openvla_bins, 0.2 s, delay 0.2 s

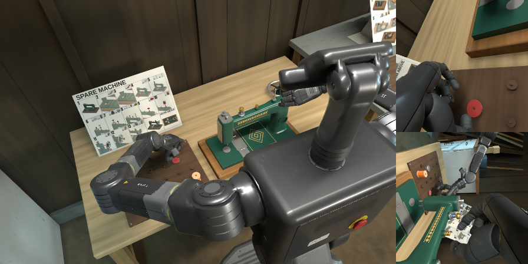R 320 -110 1073, -48 11 87, -79 37 -48, 10, tips 15 29 124, 15 64 125, 6 43 75, -10 40 66, -22 39 59. L -98 98 1246, 8 66 74, -50 67 -54, 27, tips 16 -17 107, 16 -76 108, 6 -43 74, -10 -40 66, -21 -39 60. Base. Camera 1036, -8 -66 -75

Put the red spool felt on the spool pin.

128 128 128 128 128 128 27 128 128 128 128 128 128 128 128 128 128 128 128 128 128 128 128 129 128 129 129 128 72 128 128 128 128 128 128 128 128 128 128 128 128 128 128 128 128 128 128
